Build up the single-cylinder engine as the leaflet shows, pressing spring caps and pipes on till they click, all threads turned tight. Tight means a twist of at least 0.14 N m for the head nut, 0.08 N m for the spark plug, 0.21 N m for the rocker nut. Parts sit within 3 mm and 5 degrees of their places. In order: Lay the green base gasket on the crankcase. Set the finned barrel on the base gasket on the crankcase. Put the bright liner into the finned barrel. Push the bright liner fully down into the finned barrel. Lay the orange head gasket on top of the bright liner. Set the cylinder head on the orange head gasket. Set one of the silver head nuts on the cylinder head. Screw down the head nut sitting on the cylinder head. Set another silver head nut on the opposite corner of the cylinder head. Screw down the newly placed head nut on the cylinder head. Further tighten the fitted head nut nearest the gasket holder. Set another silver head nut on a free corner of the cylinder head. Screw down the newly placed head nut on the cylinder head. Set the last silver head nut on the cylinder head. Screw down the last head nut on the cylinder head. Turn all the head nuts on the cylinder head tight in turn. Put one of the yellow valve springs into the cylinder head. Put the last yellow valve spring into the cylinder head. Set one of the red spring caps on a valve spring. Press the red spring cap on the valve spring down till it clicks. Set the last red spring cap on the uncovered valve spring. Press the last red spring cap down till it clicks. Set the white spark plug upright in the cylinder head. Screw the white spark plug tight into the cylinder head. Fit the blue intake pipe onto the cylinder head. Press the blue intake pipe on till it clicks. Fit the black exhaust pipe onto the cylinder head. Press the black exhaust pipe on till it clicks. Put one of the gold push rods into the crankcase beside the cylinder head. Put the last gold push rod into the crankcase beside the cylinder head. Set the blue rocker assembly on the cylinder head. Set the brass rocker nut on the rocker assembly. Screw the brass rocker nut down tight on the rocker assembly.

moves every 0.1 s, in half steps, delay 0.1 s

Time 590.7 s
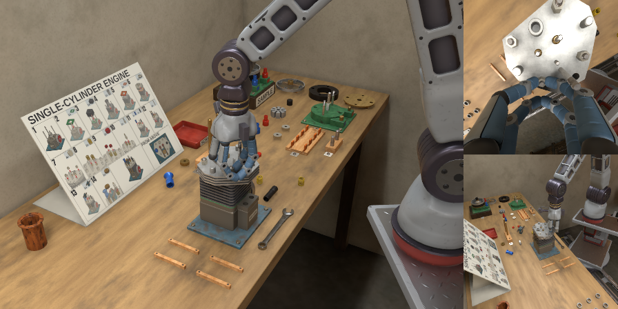C531 R503646470500600500591500542007t518491646i518514645m482505645r482495645e573522452

hold
R500502500499524497500
R496502499499546497500
R494502498500556500500
R494502498500554500500
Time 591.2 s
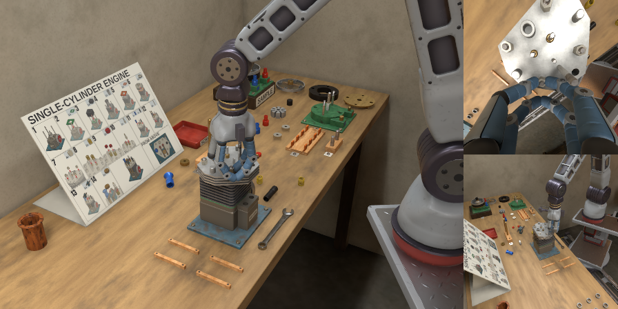C531 R502646470500600500598500518007t517491646i518514645m482505645r482495645e572522452

R496502499500544500500
R497502498498532499500
R499502497498518499500
hold
hold
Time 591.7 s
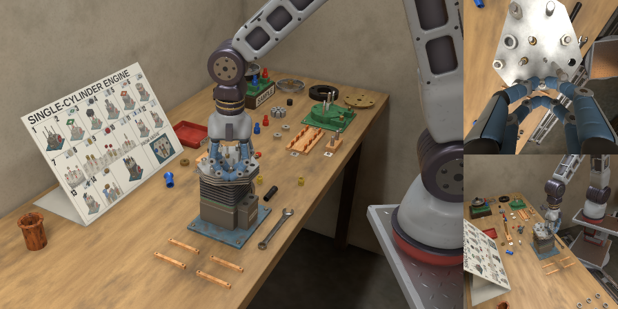C531 R501646470500600500600500495005t519492645i518513645m482505645r482495645e572523453

R502500494t500517491i500477488m500476486r500523486
Rt500506497i500492497m500491496r500508496
Rt500499500i500500501m500500501r500500501
R502498494i500501500m500501500r500499500
R502498494500496500500t499500500
R503498495500486500500t499500499i500500499m500501499r500500499
R507500497500464500500t499499499i500501499m500502499r500498499
